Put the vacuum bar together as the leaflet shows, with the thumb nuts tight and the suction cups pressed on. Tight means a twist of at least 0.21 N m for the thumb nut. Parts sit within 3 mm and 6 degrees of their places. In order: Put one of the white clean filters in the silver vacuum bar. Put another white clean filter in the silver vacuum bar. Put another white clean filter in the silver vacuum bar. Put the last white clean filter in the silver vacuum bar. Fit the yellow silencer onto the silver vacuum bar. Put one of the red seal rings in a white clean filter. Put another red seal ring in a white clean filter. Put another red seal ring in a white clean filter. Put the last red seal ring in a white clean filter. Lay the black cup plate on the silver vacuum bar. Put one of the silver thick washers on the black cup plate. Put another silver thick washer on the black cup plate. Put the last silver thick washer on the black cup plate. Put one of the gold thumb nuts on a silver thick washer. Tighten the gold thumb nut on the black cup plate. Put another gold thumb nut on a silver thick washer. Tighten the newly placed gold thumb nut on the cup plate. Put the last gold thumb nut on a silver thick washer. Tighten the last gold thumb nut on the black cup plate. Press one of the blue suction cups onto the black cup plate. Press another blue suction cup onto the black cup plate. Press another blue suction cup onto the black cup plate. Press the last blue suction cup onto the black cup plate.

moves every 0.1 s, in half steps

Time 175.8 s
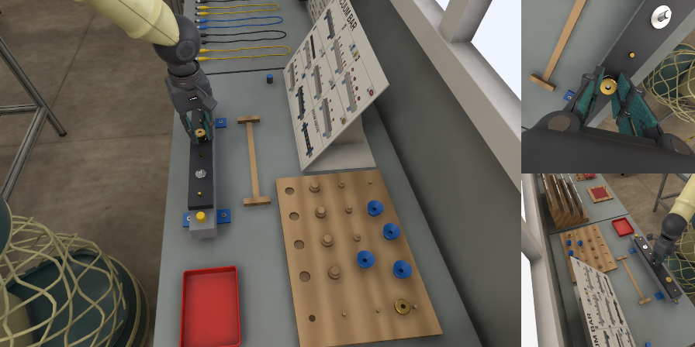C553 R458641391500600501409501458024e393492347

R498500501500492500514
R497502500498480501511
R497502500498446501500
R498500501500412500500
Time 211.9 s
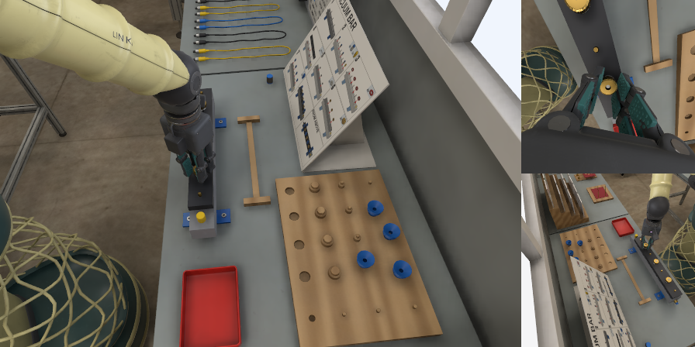C553 R460641363500600501582501443024e423497289

R500500503499608498500e446462581
R500500503497608500500
R500500503498608501500
R500500503500608500500
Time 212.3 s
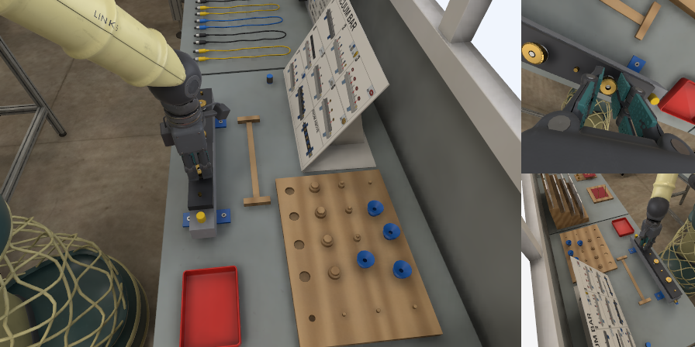C553 R460641363500600500514500401024e412490306

R500500503499608498500
R500500503499608498500
R498500501499608498500e451494580
R498500501498608501500
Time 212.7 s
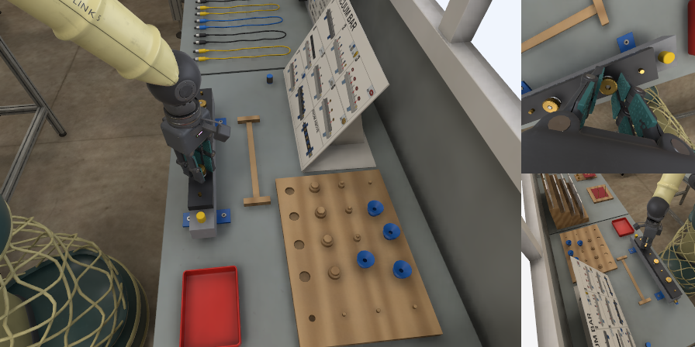C553 R460641363500600500436500423024e401487323

R500500503498604501500
R500500503497566500500
R500500503499524498500
hold
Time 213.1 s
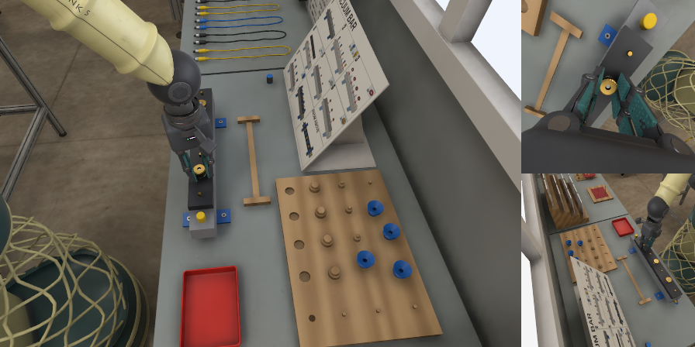C553 R460641363500600500407500464024e394487335

R500500503500498500500
R500500503500496500515
R500500503500492500511
R498500501500484500500
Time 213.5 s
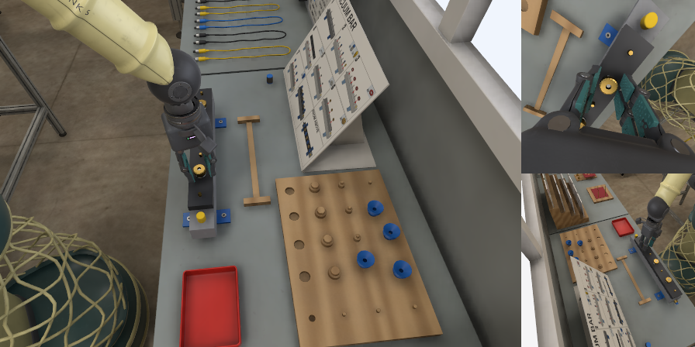C553 R460641364500600500407500462039e394487335

R499500498500450500500
R499500498500414500500
R502500499500398500500e549500420
R502500499500396500500
